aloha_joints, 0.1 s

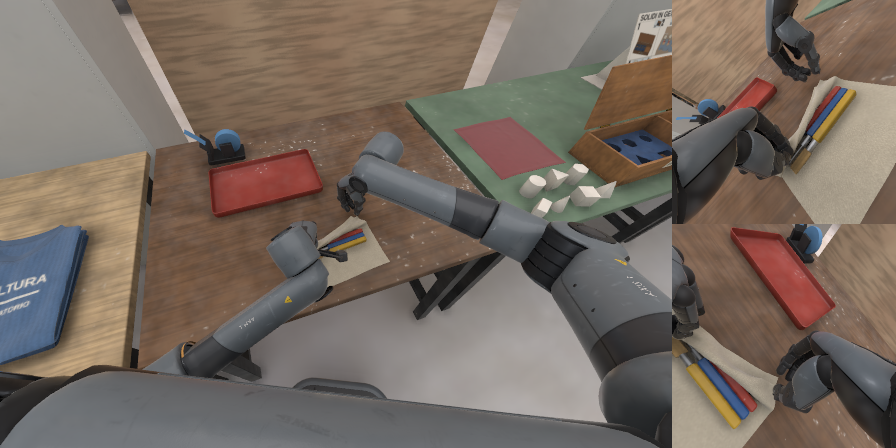R joints 55 30 -64 86 56 -65 19, 589 3 56, -20 -18 -96, 68 68 -27, 14, tips 17 34 122, 25 64 124, 6 64 123, -13 40 64. L joints -1 24 -44 120 -15 -81 59, 455 106 37, 1 0 -100, -99 -16 -1, 0, tips 17 -49 120, 24 -55 124, 6 -50 122, -14 -43 56. Torso joints 709. Base. Head 6 54. Camera 123 7 633, 58 6 -81, 10 -100 0
[-0.013, 0.425, -0.773, 2.090, -0.263, -1.419, 1.025, 0.00, 0.017, -0.049, 0.120, 0.024, -0.055, 0.124, 0.006, -0.050, 0.122, -0.014, -0.043, 0.056, 0.954, 0.524, -1.123, 1.493, 0.978, -1.137, 0.327, 0.14, 0.017, 0.034, 0.122, 0.025, 0.064, 0.124, 0.006, 0.064, 0.123, -0.013, 0.040, 0.064, 0.709, 0.000, 0.000, 0.000, 0.097, 0.950]

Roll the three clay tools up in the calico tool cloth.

[-0.017, 0.428, -0.773, 2.093, -0.264, -1.418, 1.025, 0.00, 0.021, -0.066, 0.111, 0.023, -0.042, 0.119, 0.006, -0.043, 0.118, -0.014, -0.043, 0.056, 0.864, 0.586, -1.115, 1.592, 0.891, -0.990, 0.304, 0.18, 0.017, 0.031, 0.123, 0.025, 0.065, 0.125, 0.006, 0.065, 0.124, -0.013, 0.040, 0.066, 0.709, 0.000, 0.000, 0.001, 0.097, 0.950]
